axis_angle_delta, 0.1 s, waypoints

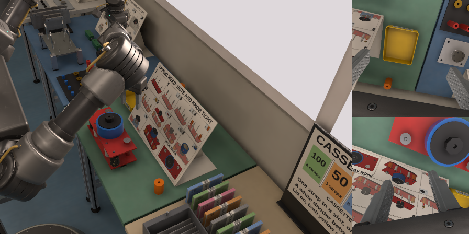R 487 2 255, 0 0 -100, -57 82 0, 50. L 561 294 346, 0 0 -100, 0 100 0, 110. Camera 105 -903 1064, 40 63 -66, 87 -49 6

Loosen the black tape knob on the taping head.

right position: -2.4 2.2 -2.0; rotation: 0.02 -0.03 1.00 6.5
left position: 0.0 0.0 0.0
